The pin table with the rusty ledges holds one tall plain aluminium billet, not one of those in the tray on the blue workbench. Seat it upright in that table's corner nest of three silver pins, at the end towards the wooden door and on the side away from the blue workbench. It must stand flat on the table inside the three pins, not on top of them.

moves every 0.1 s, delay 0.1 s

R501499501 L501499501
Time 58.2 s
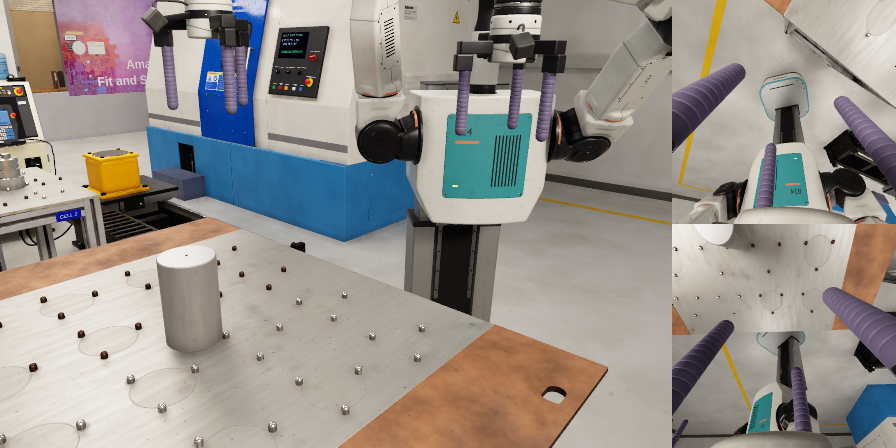C519 R453522453500600500400500497116e516458529 L563531444500600500400500496116e649482490

R501503495499500501500e505502490
R502510484496500502500e515505478
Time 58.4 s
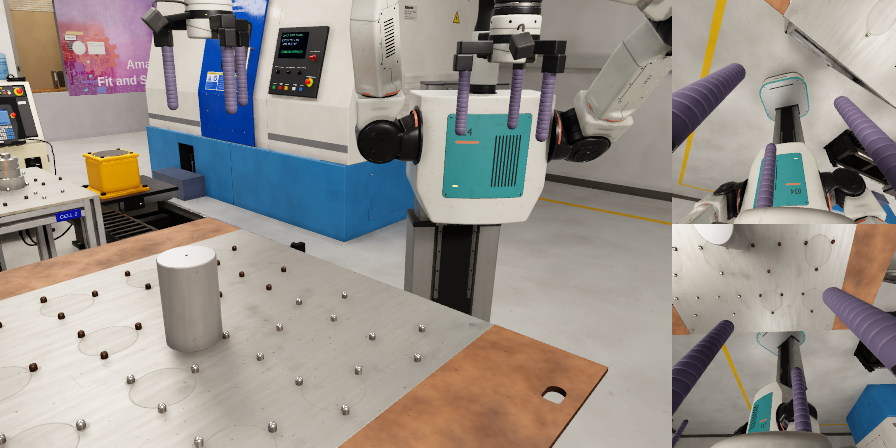C519 R453523452500600500400500497116e516458529 L563531444500600500400500496116e649482490

R503517472493500504500e525508469
R503522463490499506500e529511467
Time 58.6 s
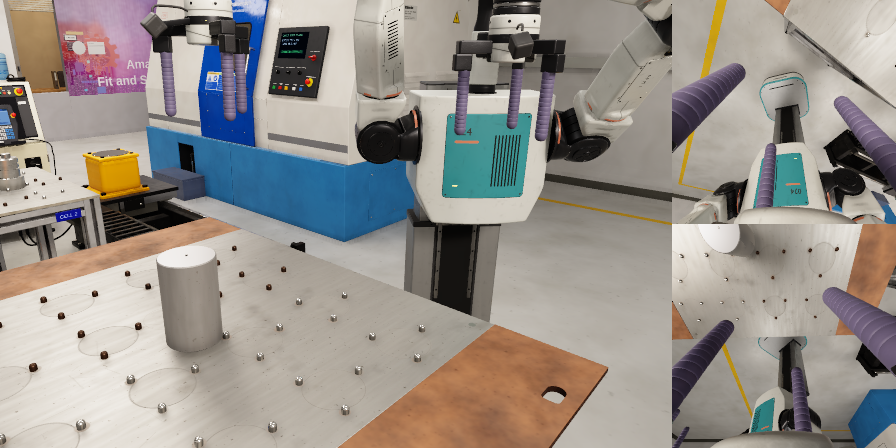C519 R453526447498600496400498497116e519459525 L563531444500600500400500496116e649482490

R503525460487499507500e523510475
R501525460485499507500e516507485 L501499502
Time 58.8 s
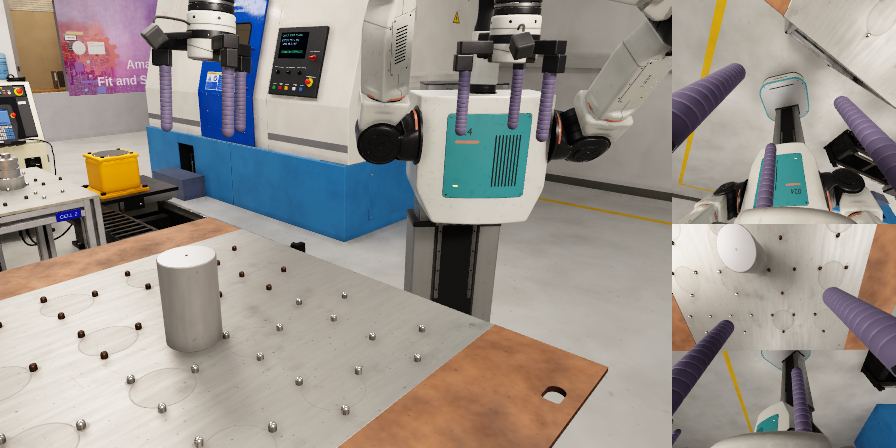C519 R454531438494599488400493496116e526461518 L564531444500600500400500496116e649482490

R500524461484499508500e512506488
R500524461484499508500e510506489
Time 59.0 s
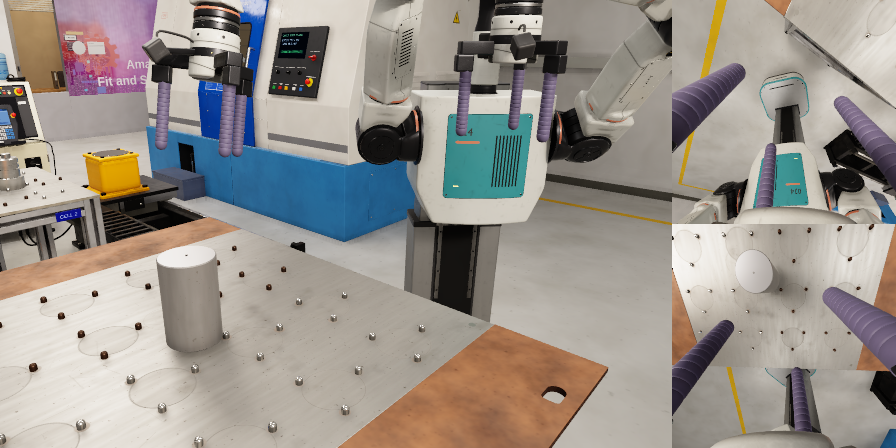C519 R454537429489597477401488496116e529462514 L563531444500600500400500496116e649482490

R501525461485499508500e506507487
R501527462486500507500e501507484
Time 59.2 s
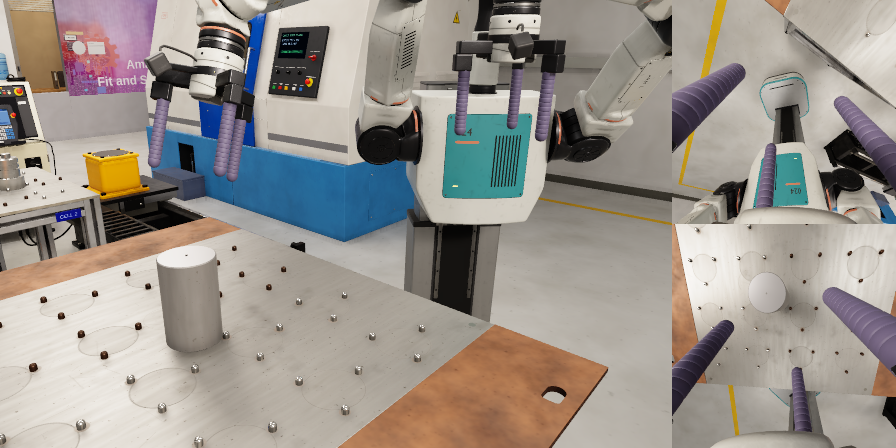C519 R453543421483593467402481498116e531464512 L563531444500600500400500497116e649482490

R499525469490500505500e497508484
R498521479494500503500e493508485
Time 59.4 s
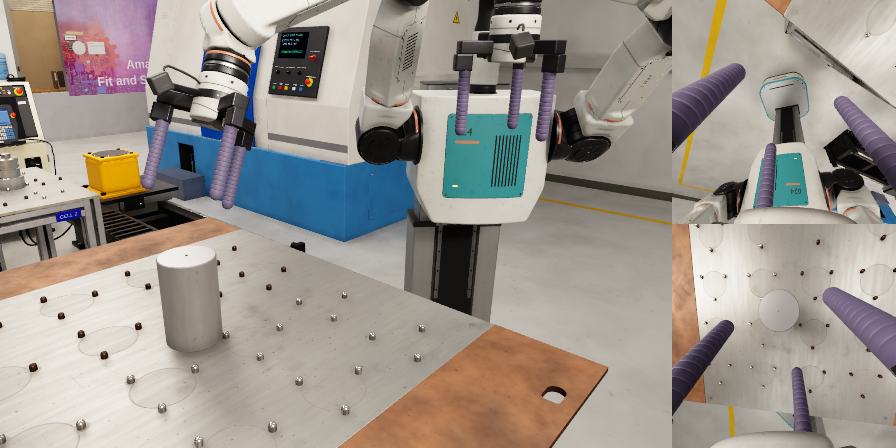C519 R453549412479589459403477499116e532465509 L563531444500600500400500496116e649482490

R499513489e494505490
R501504497e497503495
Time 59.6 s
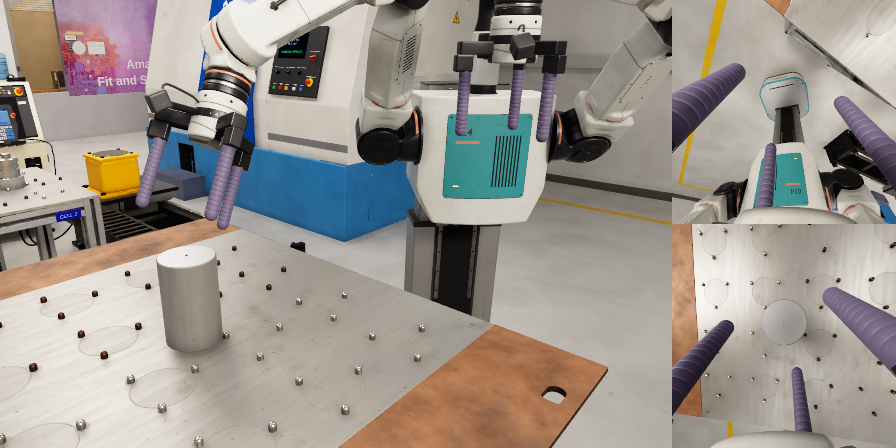C519 R452554408478587456403475500116e531467506 L563531444500600500400500496116e649482490

Re499501497
hold
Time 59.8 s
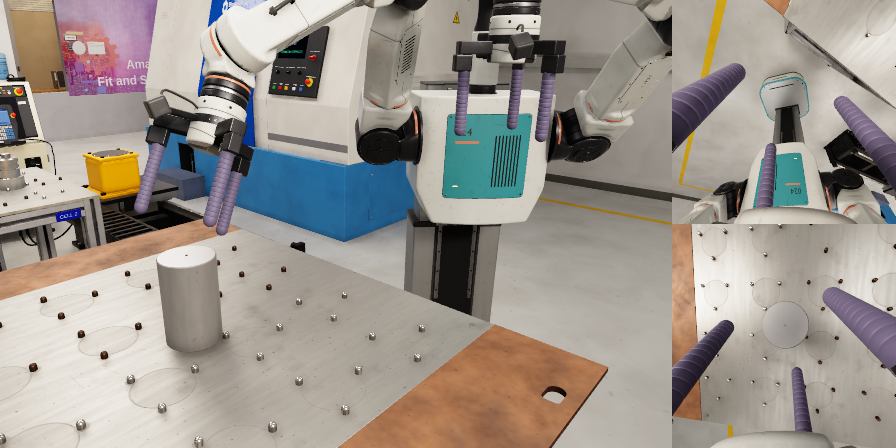C519 R452555408478587456403475500116e530467505 L563531444500600500400500496116e649482490

hold
hold
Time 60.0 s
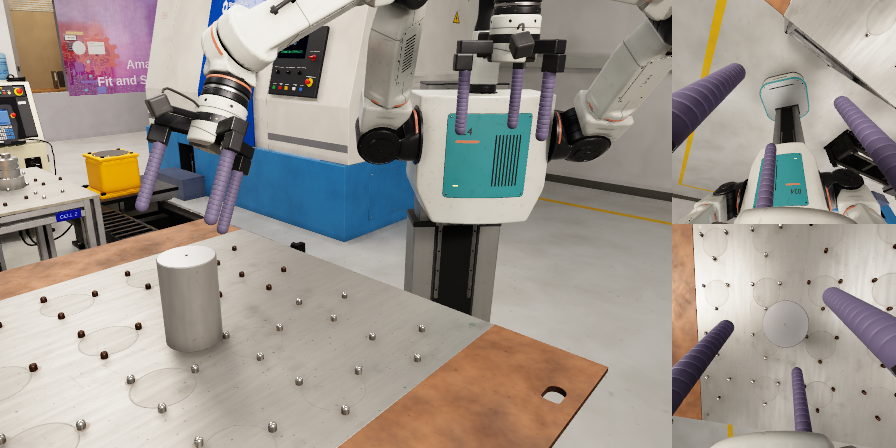C519 R453554408478587456403475500116e530467505 L563531444500600500400500496116e649482490

hold
hold
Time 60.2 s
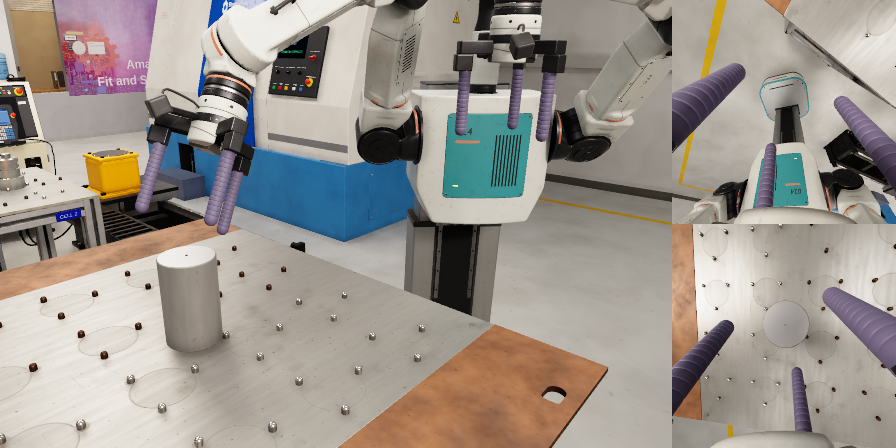C519 R453554408478587456403475500116e530467505 L563531444500600500400500496116e649482490

R502497502
hold
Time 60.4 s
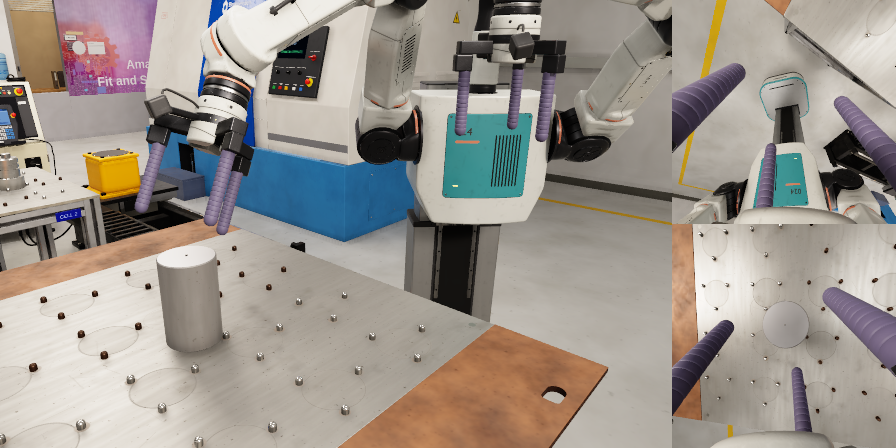C519 R452554408478587456403475500116e530467505 L563531444500600500400500496116e649482490

hold
R501499501
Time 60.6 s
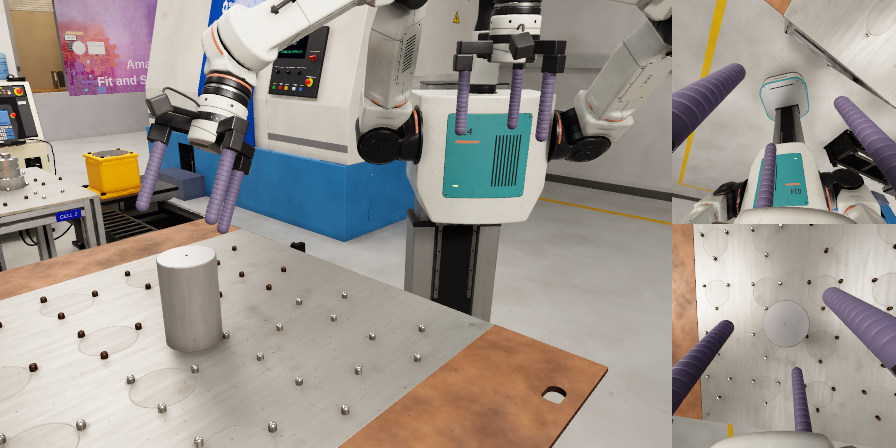C519 R453554408478587456403475500116e530467506 L563531444500600500400500496116e649482490

R500501500
R498509496
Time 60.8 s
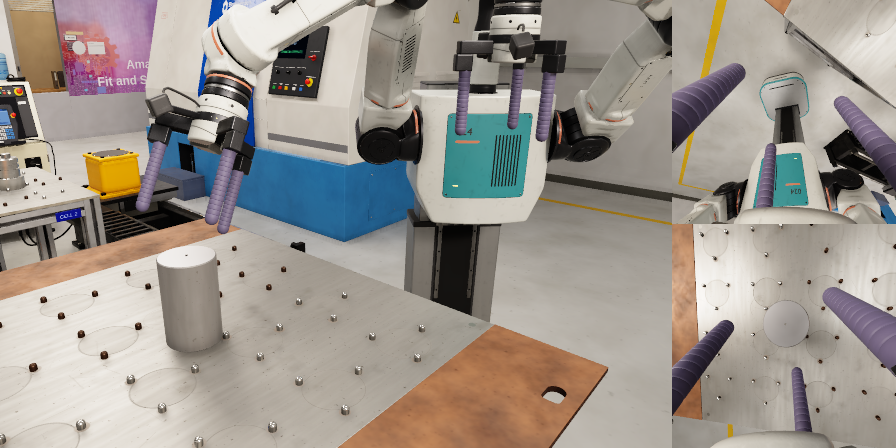C519 R453554408478587456403475500116e530467505 L563531444500600500400500496116e649482490

R496518491
R494525487
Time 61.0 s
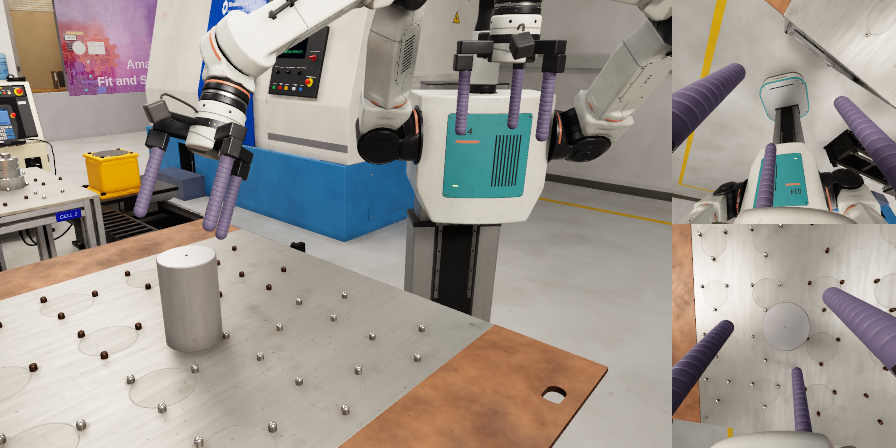C519 R452557406478587456403475500116e529467504 L563531444500600500400500496116e649482490

R493528486
R494528486e488515479
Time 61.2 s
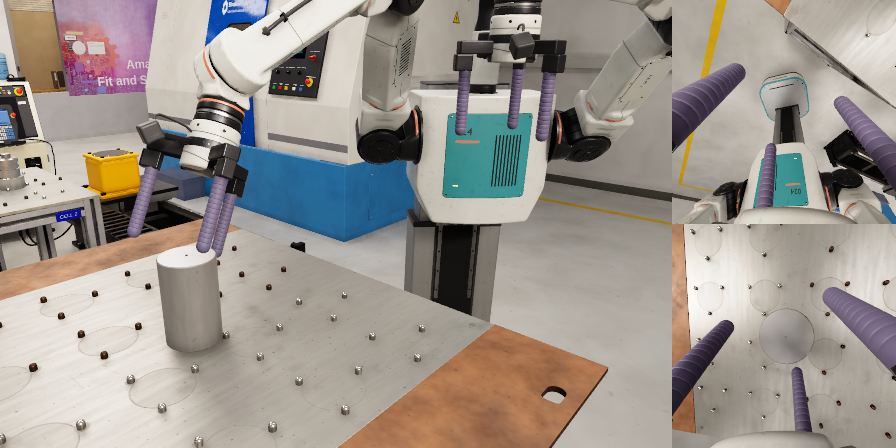C519 R450563403478587456403475500116e526470501 L563531444500600500400500496116e649482490

R494525488e489516480
R496519490e490513484
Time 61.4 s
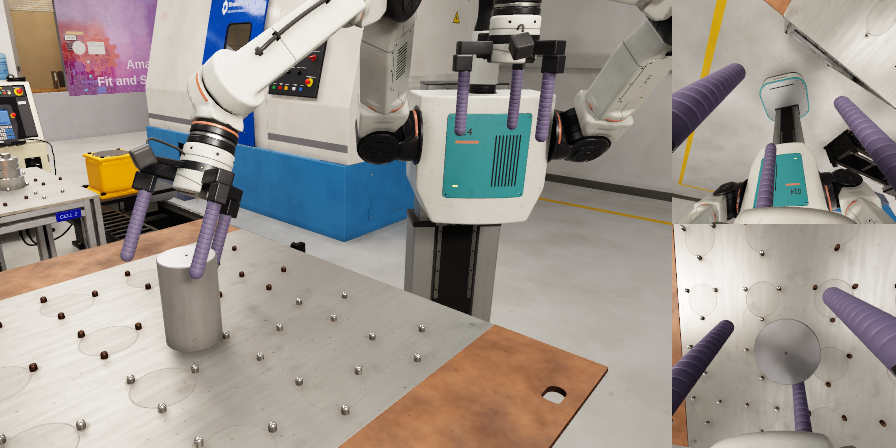C519 R448570399478587456403475500116e523473496 L563531444500600500400500496116e649482490

R498512494e493509489
R500505498e497506493
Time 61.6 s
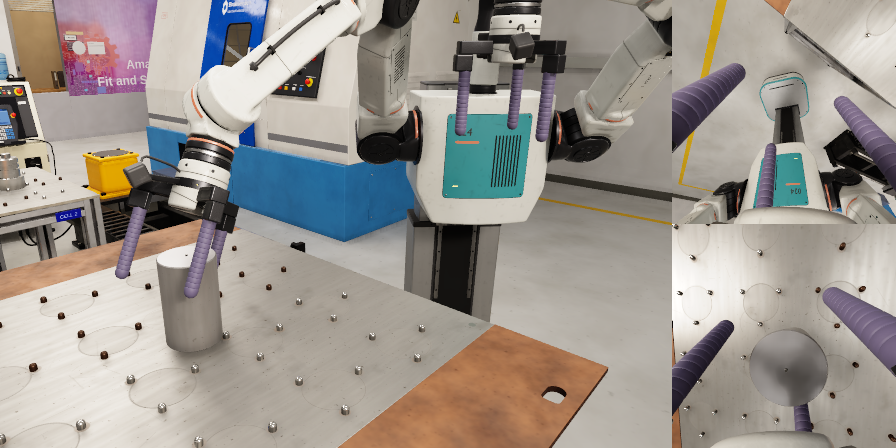C519 R447574397478587456403475500116e521475493 L563531444500600500400500496116e649482490

Re499503496
hold
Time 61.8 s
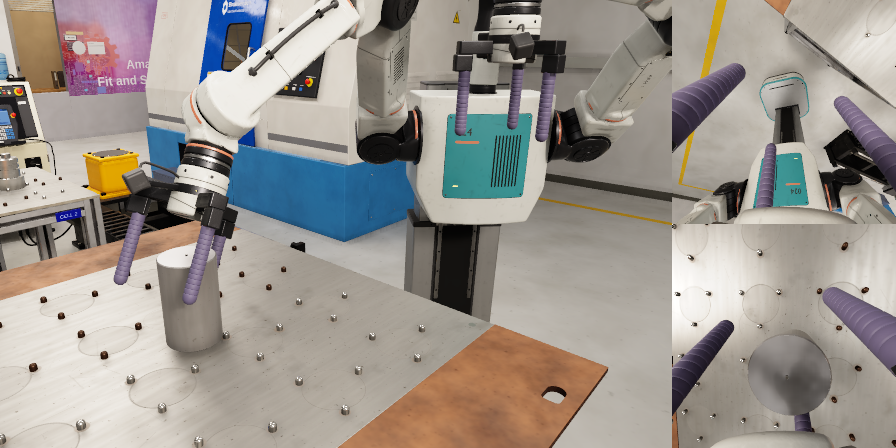C519 R447575397478587456403475500116e521476492 L563531444500600500400500496116e649482490

R501498501499500500460
R500498501499500500460
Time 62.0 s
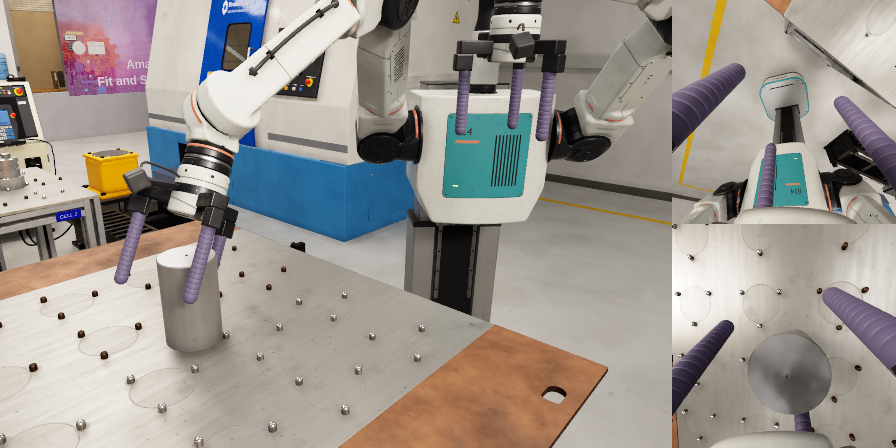C519 R447575397478587456403475500116e521476492 L563531444500600500400500496116e649481490

R500498501500500500460
R501498501500500500460
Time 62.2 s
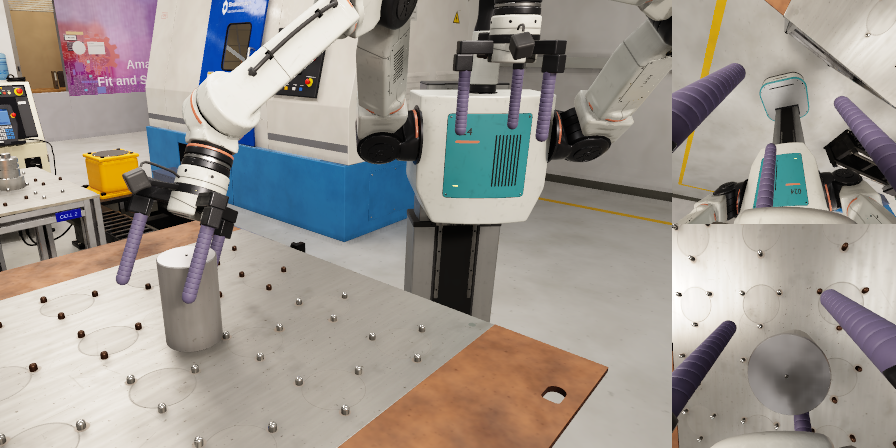C519 R447575397478587455403475500100e520476492 L563531444500600500400500496116e649482490

R501499501500500500460
R501499501500500500490
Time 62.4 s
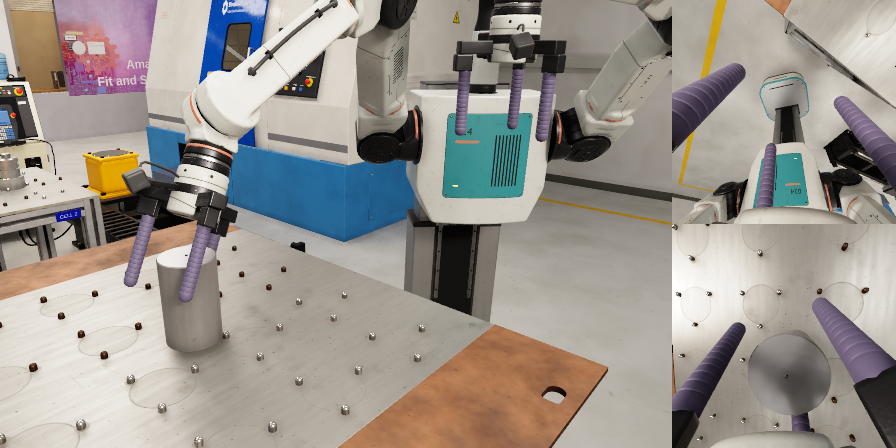C519 R447575397478587455403475500090e520476492 L563531444500600500400500496116e649482490

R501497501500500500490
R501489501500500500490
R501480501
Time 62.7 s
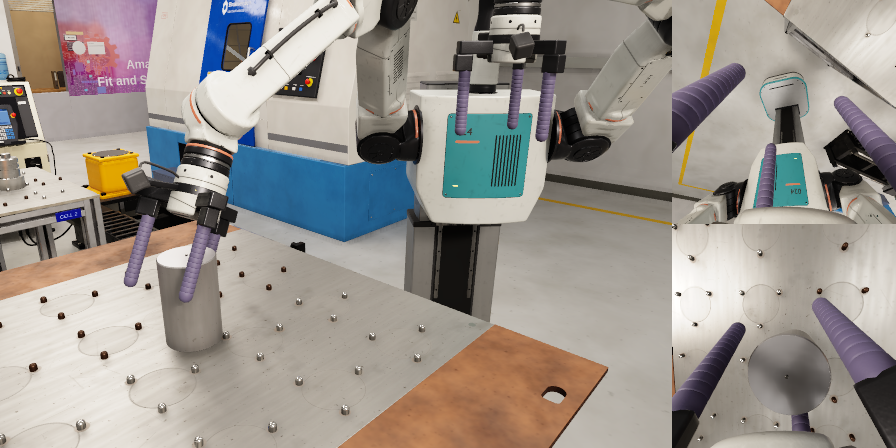C519 R447575397478587456403475500090e520476492 L563531444500600500400500496116e649482490

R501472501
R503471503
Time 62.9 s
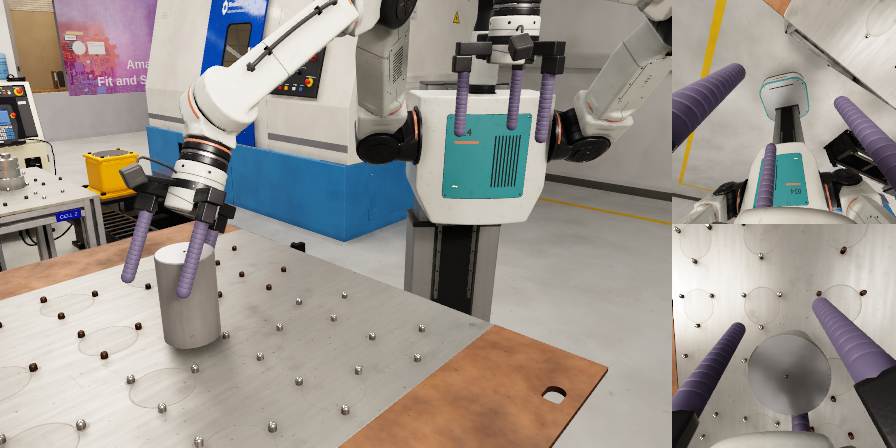C519 R447572396478587455403476500090e521475493 L563531443500600501400500496116e649482490

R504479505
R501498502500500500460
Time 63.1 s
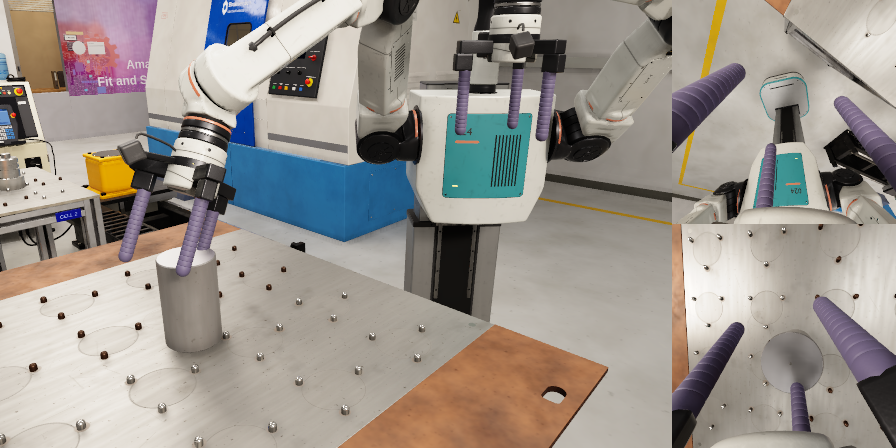C519 R447565397478587455403475500093e522474495 L564531444500600500400500496116e650481490

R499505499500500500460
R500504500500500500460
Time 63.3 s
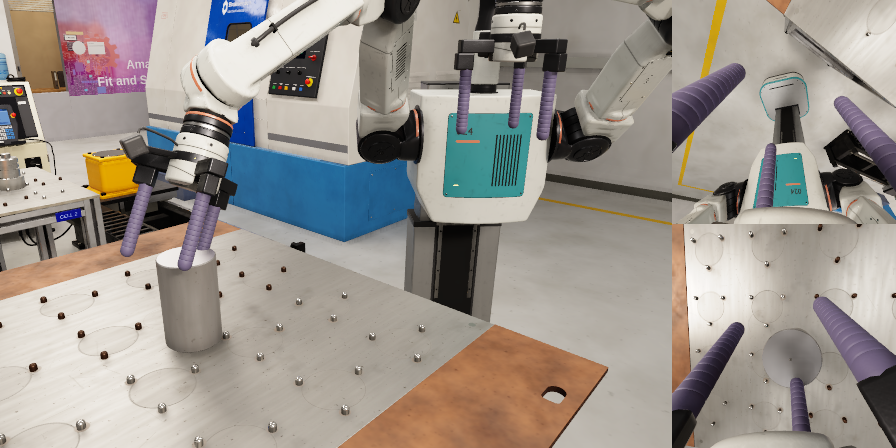C519 R447566397478587455403475500093e522473495 L564531444500600500400500496116e650481490

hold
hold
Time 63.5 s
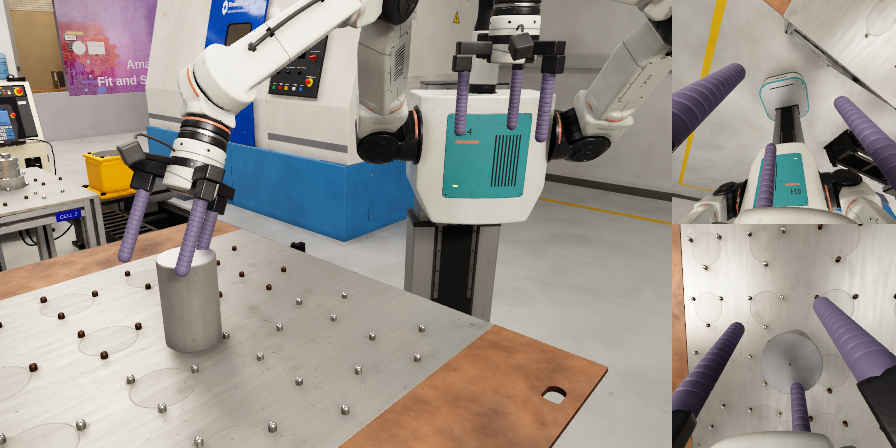C519 R447567397478587455403475500093e522474495 L563531444500600500400500496116e649482490

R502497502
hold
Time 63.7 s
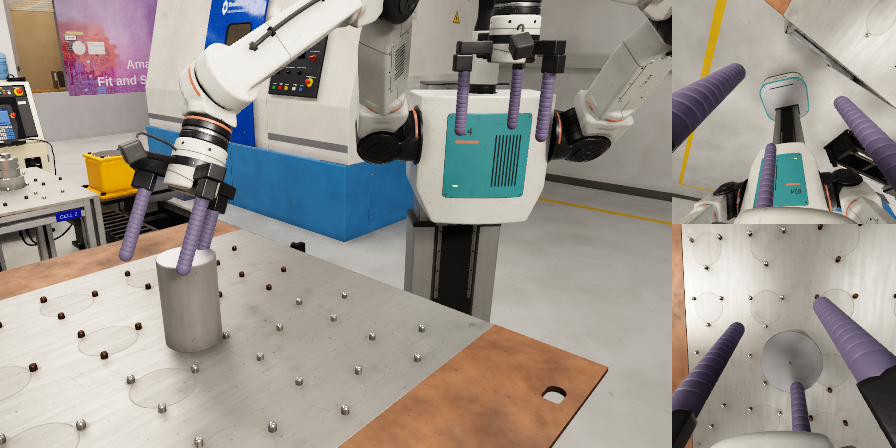C519 R447566397478586455403475500093e522474495 L563531444500600500400500496116e649482490

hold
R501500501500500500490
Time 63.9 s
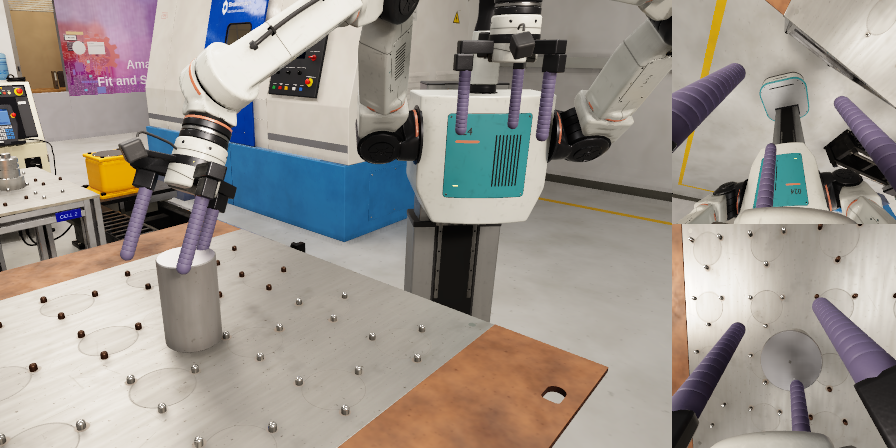C519 R447566397478587455403475500091e522474495 L563531444500600500400500496116e649482490

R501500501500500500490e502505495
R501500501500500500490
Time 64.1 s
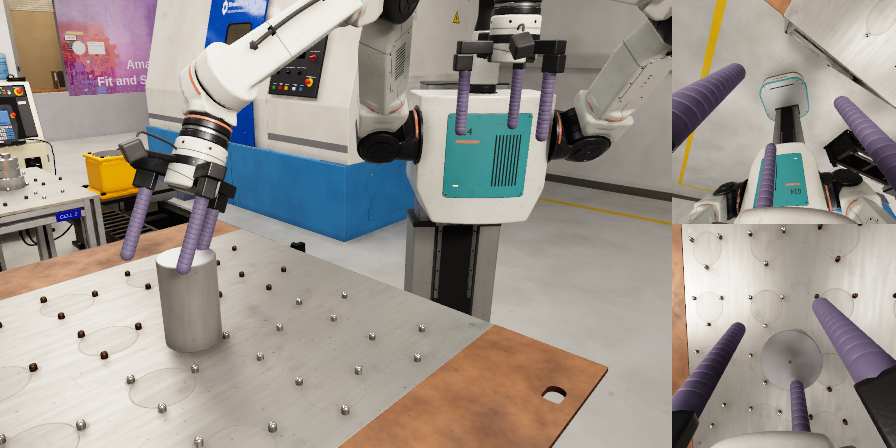C519 R447566397478587455403475500090e522474495 L563531444500600500400500496116e649482490

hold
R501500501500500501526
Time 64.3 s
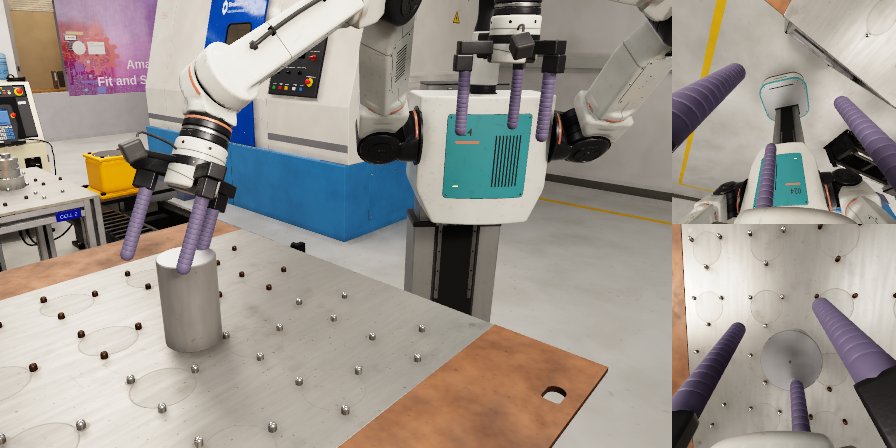C519 R447566397478587455403475500090e523474495 L563531444500600500400500496116e649482490

hold
hold
